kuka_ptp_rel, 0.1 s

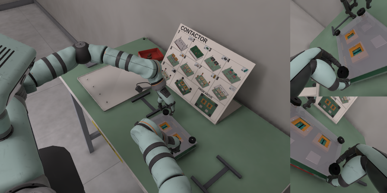R joints 97 63 -85 122 84 -95 127, 512 -154 920, -1 0 -100, 98 -20 -1, 23, tips 13 15 104, 13 64 106, 6 37 62. L joints 97 41 -81 71 124 -56 -9, 617 21 920, 0 1 -100, -38 92 1, 22, tips 13 -15 104, 12 -63 105, 5 -36 62. Torso joints 195. Base. Camera 211 -488 1647, 36 61 -70, 86 -51 0

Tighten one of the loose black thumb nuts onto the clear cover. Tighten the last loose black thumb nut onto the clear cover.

R: PTP_REL {A1 -2.31, A2 2.24, A3 1.95, A4 -0.17, A5 -1.83, A6 8.17, A7 -13.45}
R: GRIP(23.2)
L: PTP_REL {A1 3.85, A2 0.38, A3 -5.88, A4 3.51, A5 -8.70, A6 3.70, A7 17.08}
L: GRIP(22.2)
